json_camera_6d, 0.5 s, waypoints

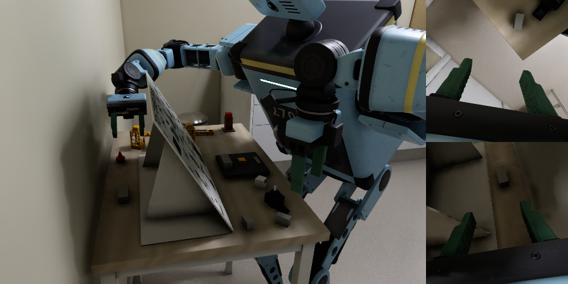R -238 -29 920, 17 84 -52, -98 7 -20, 62. L 174 65 605, 0 92 40, 67 -30 68, 66. Base. Camera 456, 1 -92 -40
{"right": {"position": [-0.238, -0.029, 0.920], "rotation": [0.129, -0.537, -0.834, -0.978, 0.072, -0.197], "gripper": 0.062}, "left": {"position": [0.174, 0.065, 0.605], "rotation": [-0.741, -0.267, 0.617, 0.672, -0.300, 0.677], "gripper": 0.066}, "base": [0.000, 0.000, 0.000]}

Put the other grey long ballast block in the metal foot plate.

{"right": {"position": [-0.223, 0.014, 0.845], "rotation": [0.129, -0.537, -0.833, -0.978, 0.067, -0.195], "gripper": 0.062}, "left": {"position": [0.174, 0.065, 0.605], "rotation": [-0.741, -0.268, 0.616, 0.672, -0.300, 0.677], "gripper": 0.066}, "base": [0.000, 0.000, 0.000]}
